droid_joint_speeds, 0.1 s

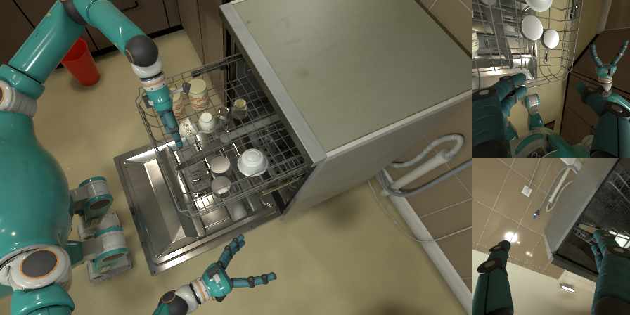R joints 106 118 -103 135 -42 -46 10, 577 -383 694, 98 9 -17, -17 81 -56, 126, tips 0 -75 146, 12 74 147, -12 74 147. L joints 140 67 -73 108 -63 67 -17, 511 -5 798, 0 -54 -84, 0 -84 54, 79, tips 0 49 145, 12 -47 147, -12 -47 147. Torso joints 154. Camera 489 -422 1540, 18 35 -92, 91 -42 2

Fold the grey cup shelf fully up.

[-0.33, -0.35, -0.28, -0.44, -1.23, -0.60, 0.39, 0.00, 0.000, 0.000, 0.000, 0.000, 0.000, 0.000, 0.000, 0.000, 0.000, -0.18, -0.08, -0.02, 0.12, -0.21, -0.37, 0.08, 0.37, 0.000, 0.000, 0.000, 0.000, 0.000, 0.000, 0.000, 0.000, 0.000, 0.000]
